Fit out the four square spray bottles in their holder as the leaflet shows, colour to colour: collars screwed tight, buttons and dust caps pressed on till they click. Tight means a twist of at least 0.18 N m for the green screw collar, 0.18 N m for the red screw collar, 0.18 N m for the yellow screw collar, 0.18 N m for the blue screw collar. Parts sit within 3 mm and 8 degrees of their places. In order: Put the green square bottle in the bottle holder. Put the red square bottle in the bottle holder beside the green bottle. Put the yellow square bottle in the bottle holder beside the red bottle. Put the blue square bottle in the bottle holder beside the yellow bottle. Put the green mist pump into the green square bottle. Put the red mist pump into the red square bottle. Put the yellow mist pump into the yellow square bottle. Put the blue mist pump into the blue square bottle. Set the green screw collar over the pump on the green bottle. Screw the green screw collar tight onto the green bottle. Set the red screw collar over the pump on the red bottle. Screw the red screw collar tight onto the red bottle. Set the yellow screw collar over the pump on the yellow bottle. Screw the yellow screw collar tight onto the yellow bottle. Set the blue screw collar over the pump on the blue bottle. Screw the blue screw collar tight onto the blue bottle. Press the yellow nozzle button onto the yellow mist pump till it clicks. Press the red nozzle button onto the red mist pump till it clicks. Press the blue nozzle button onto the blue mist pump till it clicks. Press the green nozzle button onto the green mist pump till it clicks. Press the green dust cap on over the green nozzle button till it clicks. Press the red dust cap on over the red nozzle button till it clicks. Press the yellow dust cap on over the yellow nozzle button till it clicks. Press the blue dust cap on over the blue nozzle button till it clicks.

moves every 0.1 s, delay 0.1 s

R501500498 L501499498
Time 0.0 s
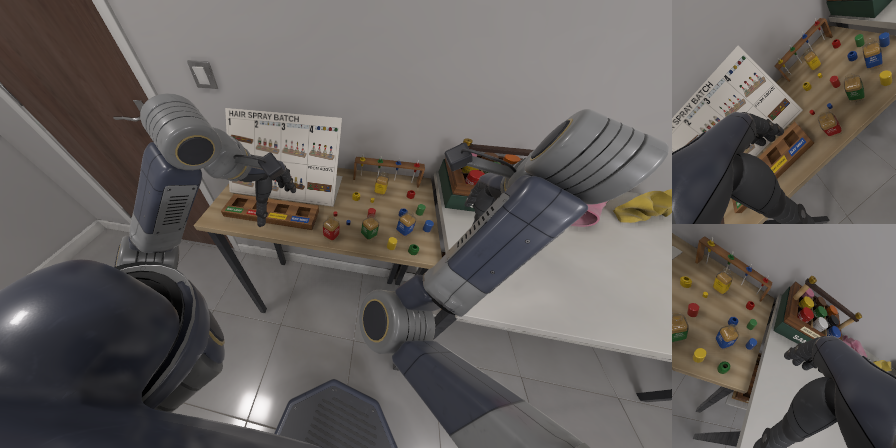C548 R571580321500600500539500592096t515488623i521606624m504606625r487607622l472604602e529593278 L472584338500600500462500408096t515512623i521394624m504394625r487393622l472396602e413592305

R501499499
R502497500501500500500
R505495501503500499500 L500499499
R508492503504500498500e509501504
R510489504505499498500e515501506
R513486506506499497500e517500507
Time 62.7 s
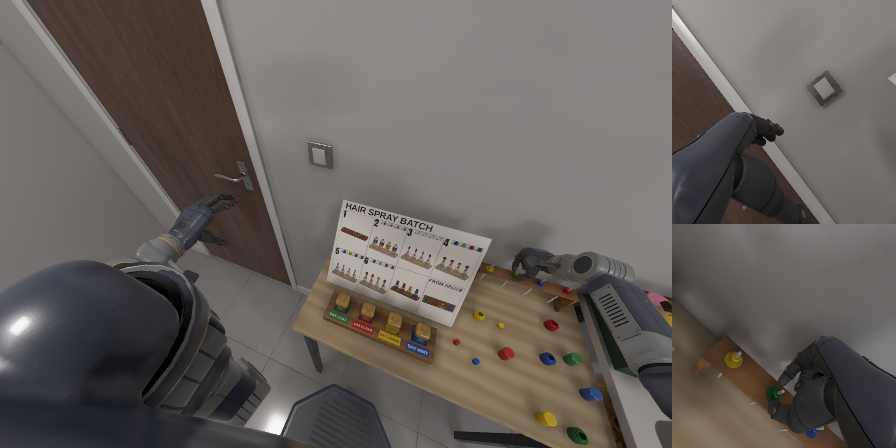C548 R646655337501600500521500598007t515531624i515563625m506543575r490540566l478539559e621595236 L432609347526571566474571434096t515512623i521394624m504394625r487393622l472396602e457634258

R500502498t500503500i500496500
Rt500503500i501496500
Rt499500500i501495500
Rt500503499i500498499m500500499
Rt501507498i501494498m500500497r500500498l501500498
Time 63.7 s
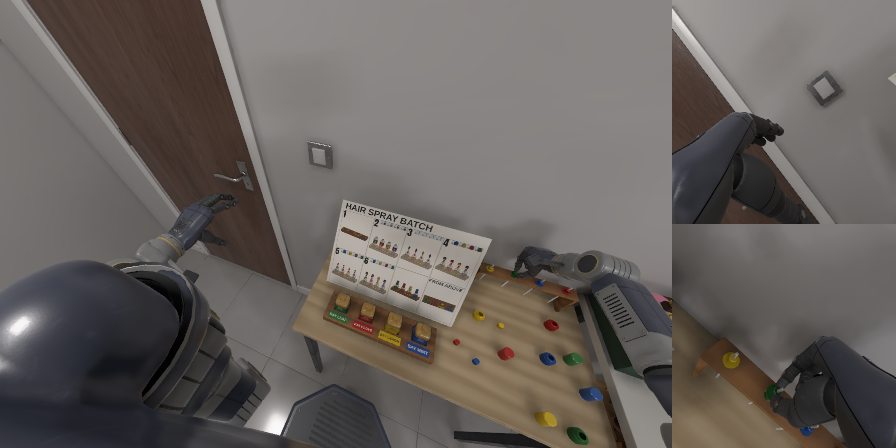C548 R646653336501600500521500598000t515536624i516559625m506544570r490540562l479539556e621595236 L432609347526571566474571434096t515512623i521394624m504394625r487393622l472396602e457634258

R498475498
R500478499m500500497r500501498l501501498
R500486500
hold
Rt501507498m500501498r500501499l500501499
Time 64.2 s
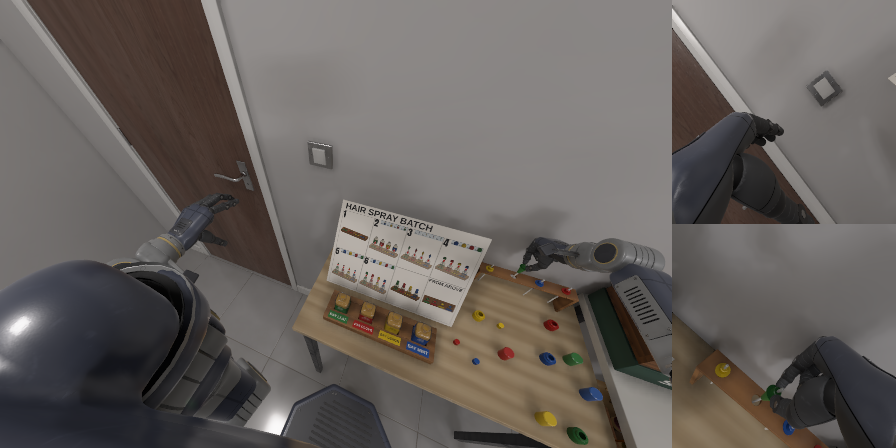C548 R646643336501600500521500598000t515536624i516558625m507544566r490541559l479540553e624590234 L432609347526571566474571434096t515512623i521394624m504394625r487393622l472396602e457634258

hold
R499498499
R499490499
R500482499
R498479498
R495479496e505490497
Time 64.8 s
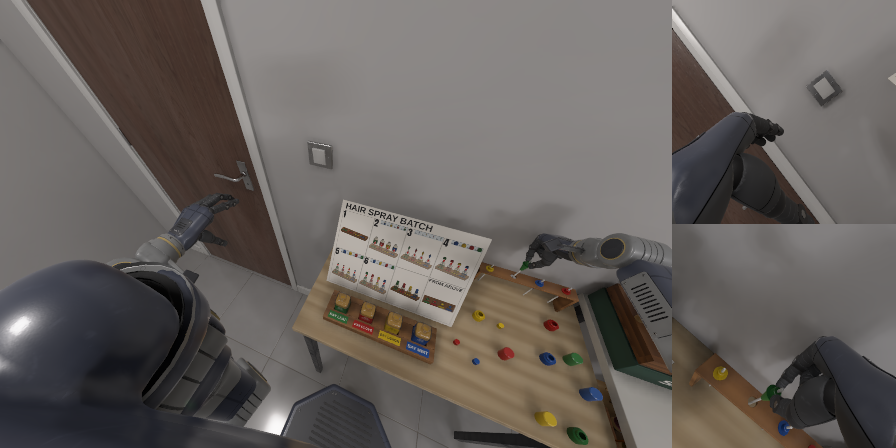C548 R646638336501600500521500598001t515536624i516558625m507545565r490542558l479541552e625589234 L432609347526571566474571434096t515512623i521394624m504394625r487393622l472396602e457634258

R487483490500499500500e505493490
R477488484e504499483
R466492478500498501500
R458493475500498501500
R453495475500497500500
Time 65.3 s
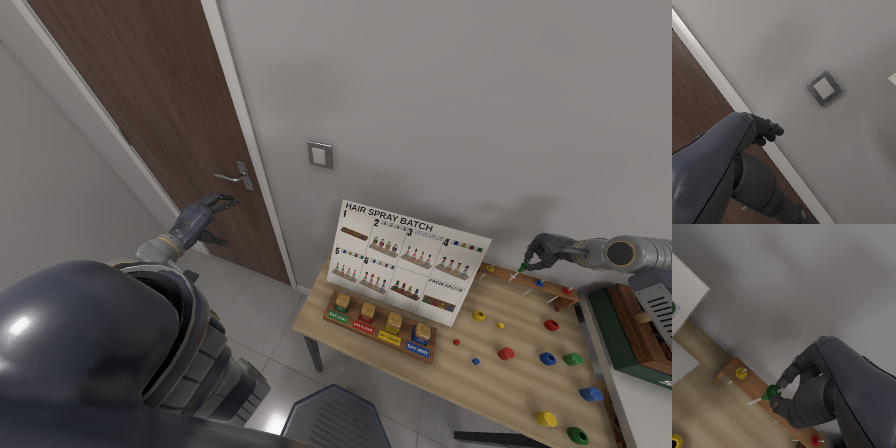C548 R634630328500600500519500598001t515536624i516558625m507545565r490542558l479541552e627587226 L432609347526571566474571434096t515512623i521394624m504394625r487393622l472396602e457634258

R451496477500497500500e498506482
R451496479499497501500e498504487
R451496480499496501500e498504491
R450496481500496500500
R449497481500496500500
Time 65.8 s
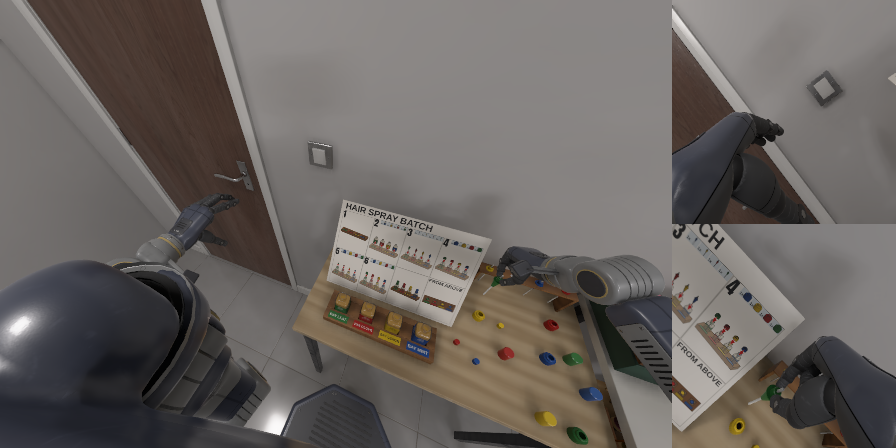C548 R608628317501600501513499599001t515536624i516558625m507545565r490542558l479541552e626591216 L432609347526571566474571434096t515512623i521394624m504394625r487393622l472396602e457634258

R449498482499496501500
R449499484499497501500
R446499485500497500500e497506514
R445497486500496500500e497505521
R446496489500496501500e495506529
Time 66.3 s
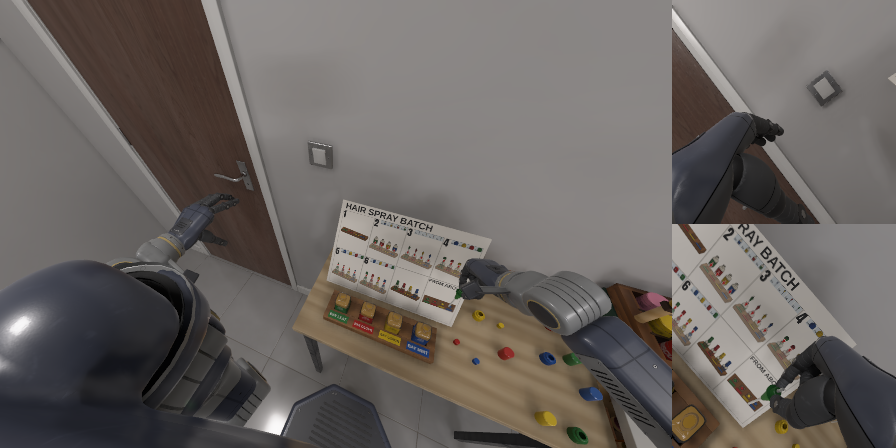C548 R579627308500600501507499600001t515536624i516558625m507545565r490542558l479541552e624596219 L432609347526571566474571434096t515512623i521394624m504394625r487393622l472396602e457634258

R448497493500496501500e492506536
R449498496500496500500e489506541
R449499497500497500500e484506545
R448499499500497500500e479505549
R447498501500496500500e473504551
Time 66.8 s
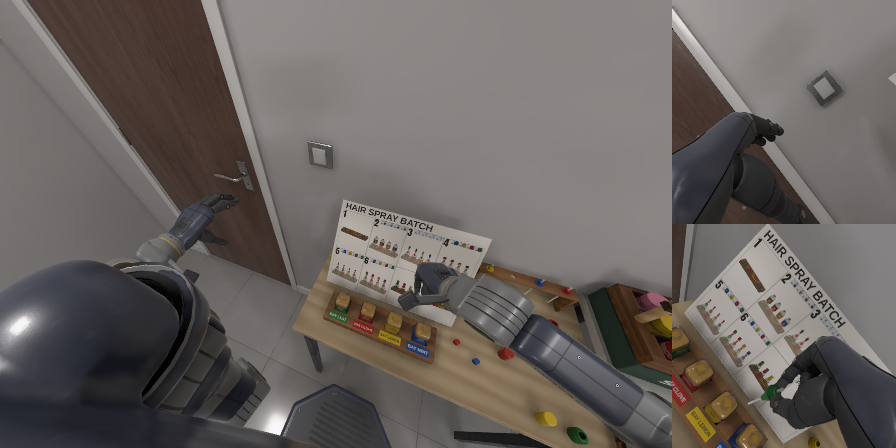C548 R551626305500600501500499600001t515536624i516558625m507545565r490542558l479541552e618599239 L433609347526571566474571434096t515512623i521394624m504394625r487393622l472396602e457634258

R447498505500496500500t501506498i500495498r499501499e468502551
R448499510500497501500t501504499i500497499m500500501r499501500l500500501e464499548
R450500515500497501500m500499502r500500501l500499501e464497542
R453501519501497500500r500499502l500499502e464496536
R460502520501498500500m500500502e467495529
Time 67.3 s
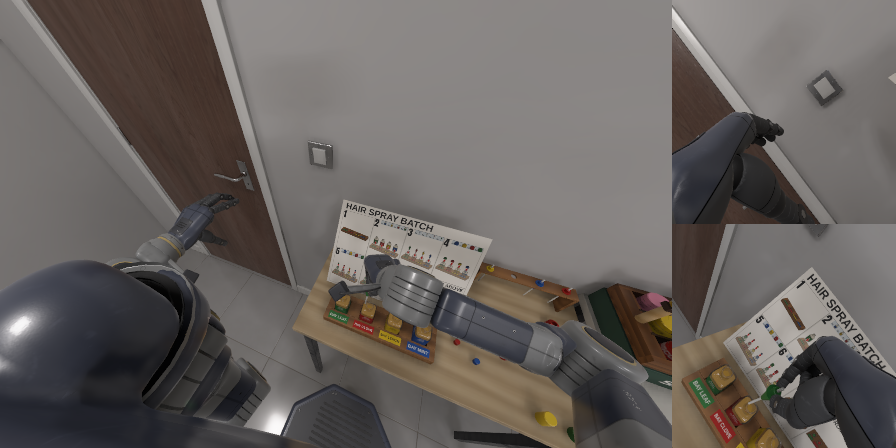C548 R523626310500600500494500600001t516536624i516559625m507544566r490542558l478541553e600599265 L433609347526571566474571434096t515512623i521394624m504394625r487393622l472396602e458634258

R468504518e473496521
R480506513501499501500t501505499i501495499
R491508507i501494498
R498506502t500506498i501493498m500500499r500501499l501500499
R500502499m500500498
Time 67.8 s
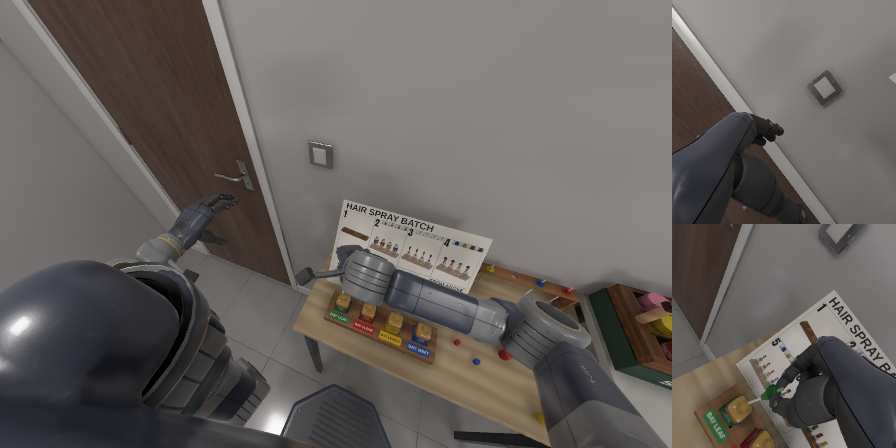C548 R510629318500600501492499600001t516536624i516558625m507544567r490541560l478540554e588598275 L433609347526571566474571434096t515512623i521394624m504394625r487393622l472396602e458634258

Rl500501499
Rt501505499i501495499
Rt500504499i500496499m500500501
Rr500500501l501499501
hold
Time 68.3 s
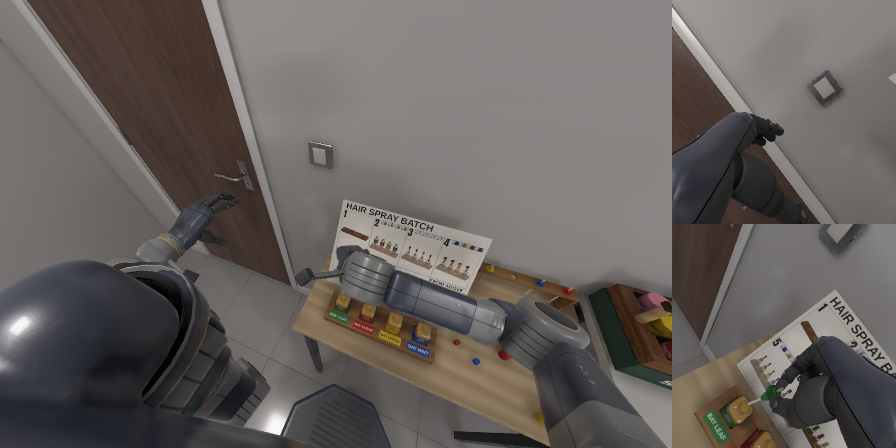C548 R510630318499600501492499600001t516536624i516559626m507544566r490542559l478541553e588598275 L433609347526571566474571434096t515512623i521394624m504394625r487393622l472396602e458634258

R502499498m500499501
hold
hold
hold
R500508498501500499500
R501516498502500499500
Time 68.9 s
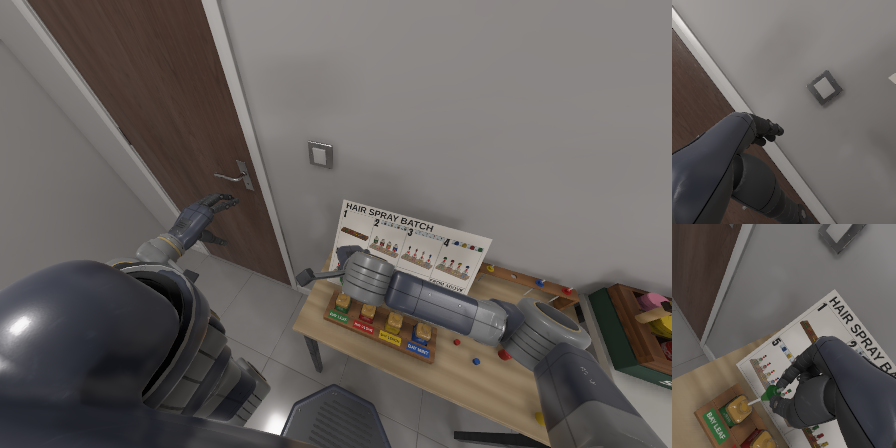C548 R510629318499600501492499600000t516536624i516559626m507543567r490542560l479540554e588598274 L433609347526571566474571434096t515512623i521394624m504394625r487393622l472396602e458634258

R501521498
R501524497e502508492
R500526497e502508492
R500525498e501509492
R501522499e501508493
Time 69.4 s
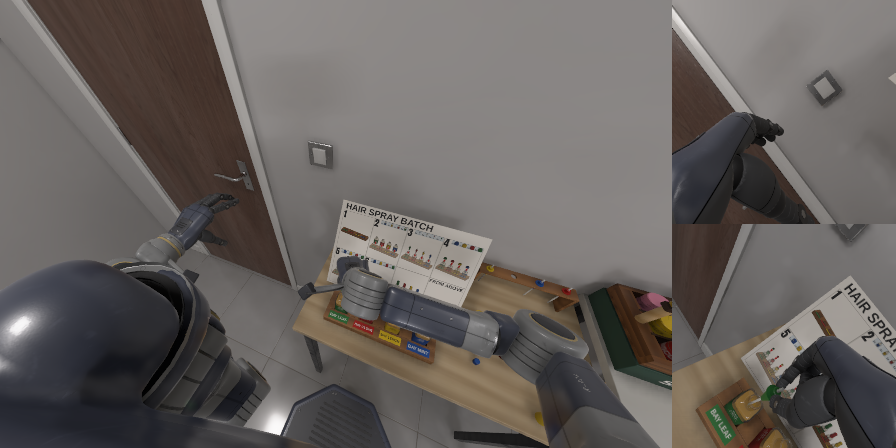C548 R510642318500600503492497600000t516536624i516559626m507543567r490542560l479540554e588603271 L433609347526571566474571434096t515512623i521394624m504394625r487393622l472396602e458634258

R501519499
R501515499
R501512499
R502507499
R502504498
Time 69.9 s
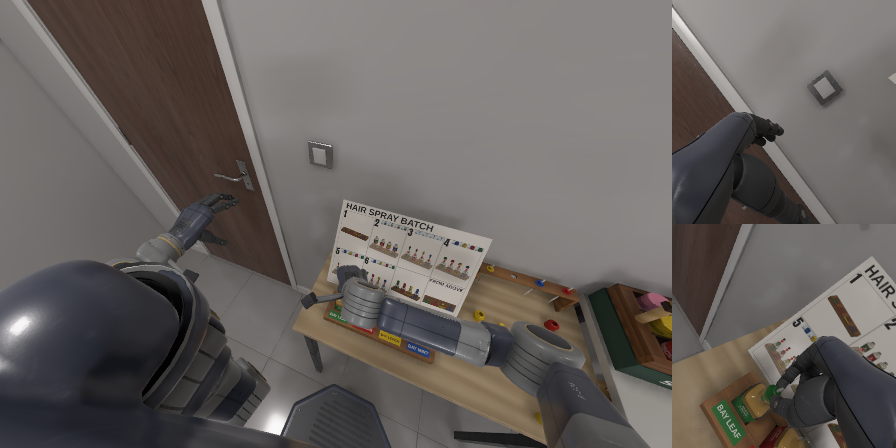C548 R511652318500600503492497600000t516536624i516559626m507543567r490542560l479540554e589607267 L433609347526571566474571434096t515512623i521394624m504394625r487393622l472396602e458634258

hold
hold
hold
R500498499t500502499i500498499
Rt501500500i500499500
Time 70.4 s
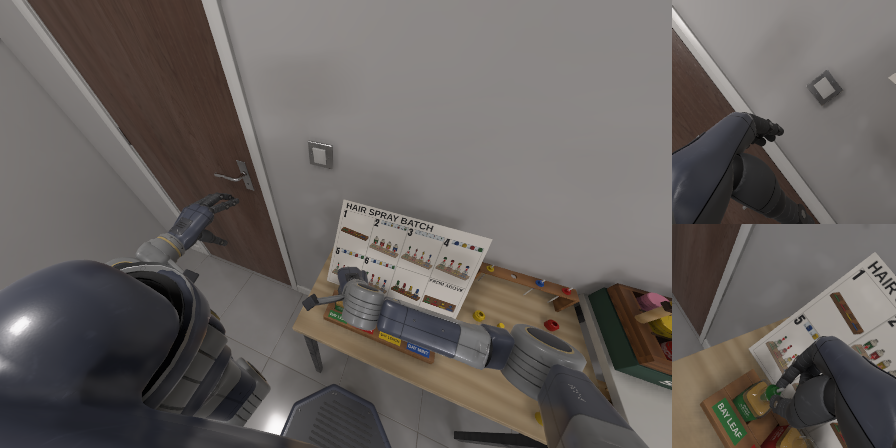C548 R511653318500600503492497600000t516536624i516559626m507543567r490542560l479540554e589607267 L433609347526571566474571434096t515512623i521394624m504394625r487393622l472396602e458634258

R501498499t500499500i500501500
R501497499t500497500i500503500
R501492499t500496500i500504500
R503486498t499493500i499508500m500500502r500499502l500500501
R509484496i499506500r500498503l500499502
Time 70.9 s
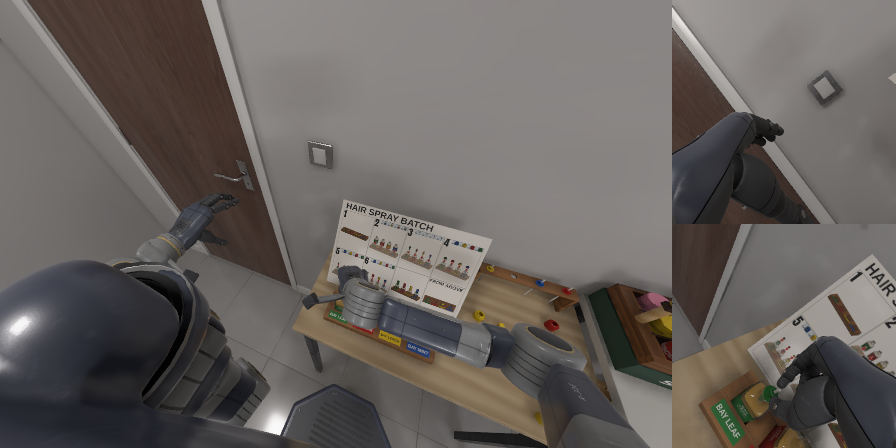C548 R511651318500600503492497600005t516532624i516561626m507543567r490542560l479540554e589607267 L433609347526571566474571434096t515512623i521394624m504394625r487393622l472396602e458634258

R518486495m500501503r500498503l500498503e515493495
R530489494500501499500t500498500m499501503r500499503e525493488
R541491492m499500502l500500502e531494479
R549491491499502498500m500500502r500500502e536493473
R552490491499502498500m500500502l501500501e535491469
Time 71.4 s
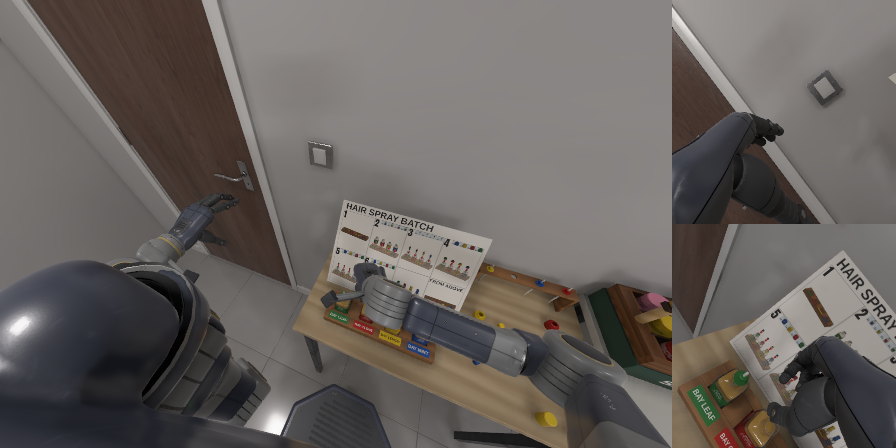C548 R524644316501600503493497600014t515527624i515568626m506544571r490540564l478538558e600604261 L433609347526571566474571434096t515512623i521394624m504394625r487393622l472396602e458634258

R552493492500502497500m500500502r500501502l501500501e533490467
R551496493499503497500m500500502e530488467
R551496494499503497500e527486466
R551495495499503497500e524485465
R552495496499503497500e521484465
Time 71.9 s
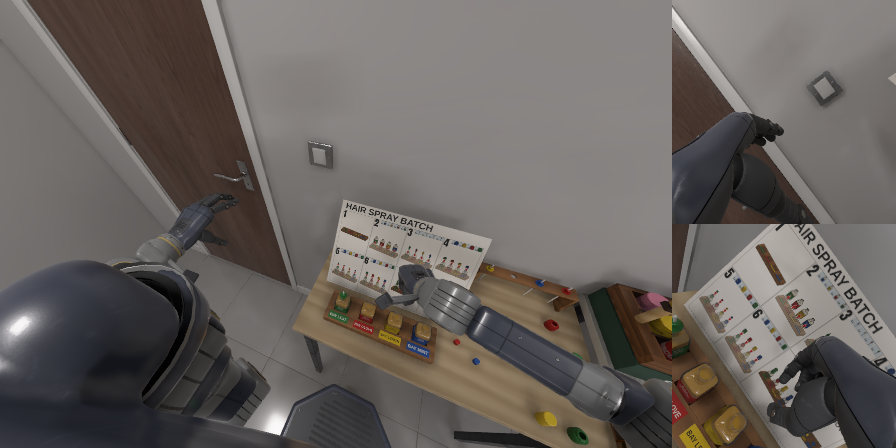C548 R552641312506600502498498600014t515526624i515568626m506544574r490540566l479539559e617598243 L432609347526571566474571434096t515512623i521394624m504394625r487393622l472396602e458634258

R553495497500503497500e519483465
R554496499500503497500e516482468
R554497499499503497500e512483470
R553499500499503497500e509484474
R552500501500503497500e507485478
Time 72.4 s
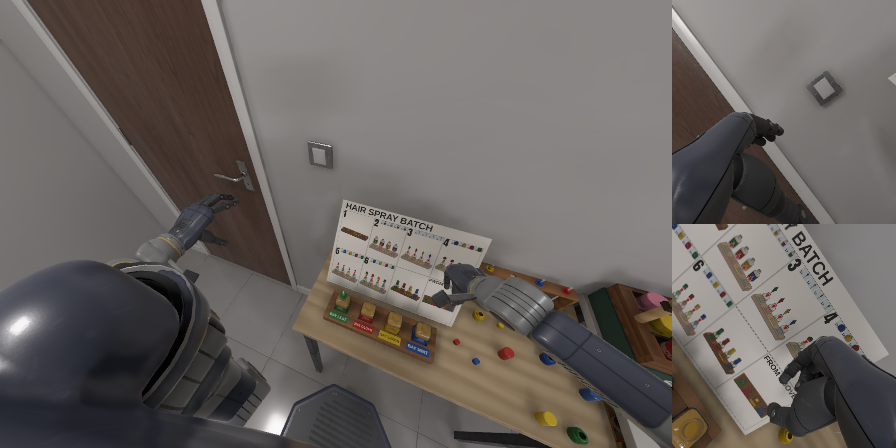C548 R582639312511599500503499600014t515526624i515568626m506544574r490541566l479539559e627589225 L432609347526571566474571434096t515512623i521394624m504394625r487393622l472396602e457634258

R552500502500503497500e506486481
R553499503500503497500e505486485
R553500503500503497500
R552502503500503497500
R552502504499503497500
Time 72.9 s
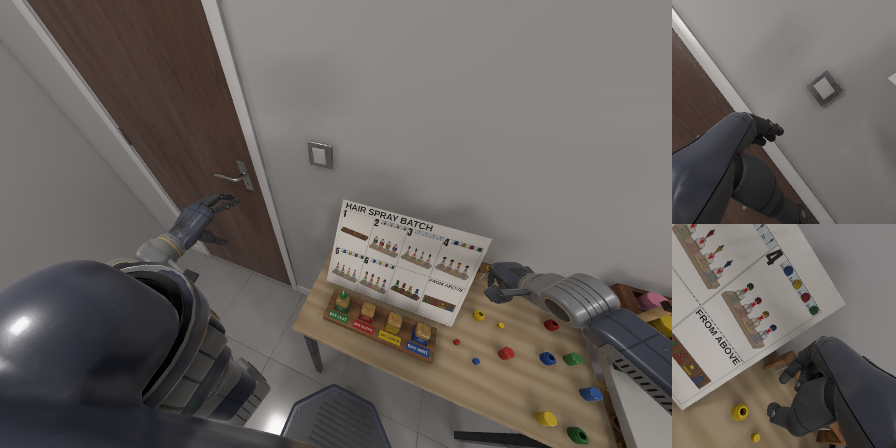C548 R611639314516599499509500600014t515526624i515568626m506544574r490541566l479539559e630581215 L432609347526571566474571434096t515512623i521394624m504394625r487393622l472396602e457634258

R554501505499503497500e503489501
R553502507500503497500e503489505
R552504508500503497500
R550505508500503497500
R549505508500502497500
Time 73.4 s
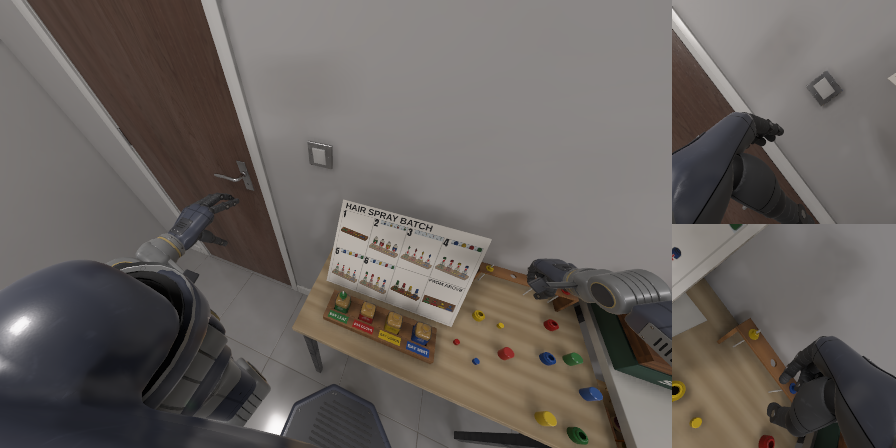C548 R641641317521598496515501599014t515526624i515568626m506544574r490541566l479539559e631576216 L432609347526571566474571434096t515512623i521394624m504394625r487393622l472396602e457634258

R549505507500502497500
R548506506500503497500e499501520
R546507506
R542508506501501498500
R530509504
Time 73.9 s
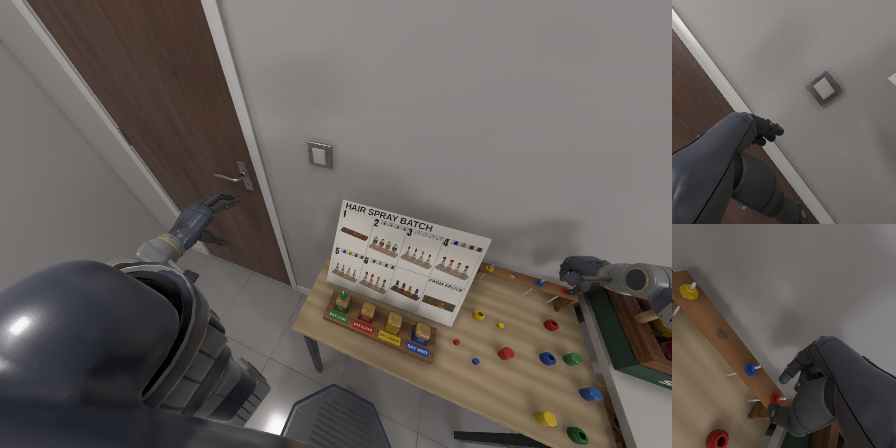C548 R669644322525597495519500598014t515526624i515568626m506544574r490541566l479539559e630578226 L432609347526571566474571434096t515512623i521394624m504394625r487393622l472396602e457634258

R518507503500500499500
R508504501
hold
hold
hold
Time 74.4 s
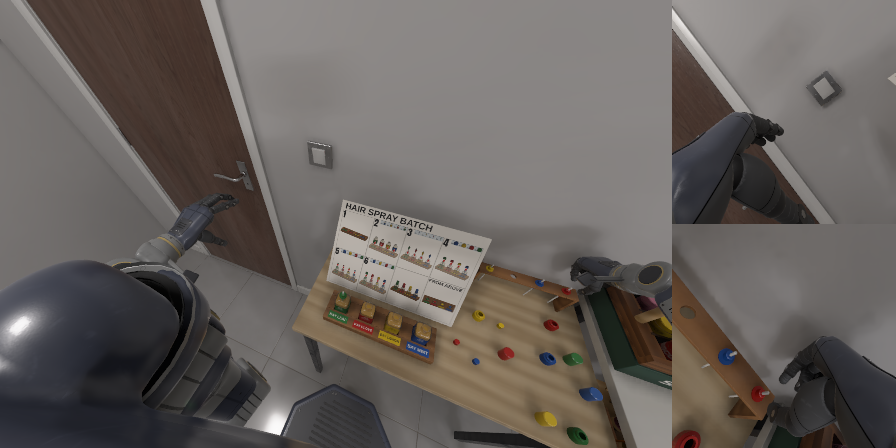C548 R678648323526597495519500598014t515526624i515568626m506544574r490541566l479539559e628581232 L432609347526571566474571434096t515512623i521394624m504394625r487393622l472396602e457634258

hold
hold
R498498500
hold
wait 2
R498506500t500503499i500496499
